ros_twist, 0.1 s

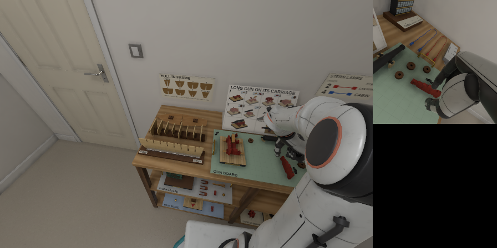R 511 -252 916, 6 -1 -100, 3 -100 1, 13, tips 21 42 177, 22 91 178, 9 62 106, -14 57 93, -30 55 84. Base. Camera 22 167 1538, 71 9 -69, 13 -99 0

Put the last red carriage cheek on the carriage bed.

twist: {linear: {x: -0.044, y: -0.154, z: -0.095}, angular: {x: 0.07, y: 0.14, z: -0.02}}
gripper: {position: 0.013}
thumb: {thumb_x: 0.000, thumb_y: 0.000, thumb_z: 0.000}
index: {index_x: 0.000, index_y: 0.000, index_z: 0.000}
middle: {middle_x: 0.000, middle_y: 0.000, middle_z: 0.000}
ring: {ring_x: 0.000, ring_y: 0.000, ring_z: 0.000}
little: {little_x: 0.000, little_y: 0.000, little_z: 0.000}
cmd_vel: {linear: {x: 0.000, y: 0.000}, angular: {z: 0.00}}
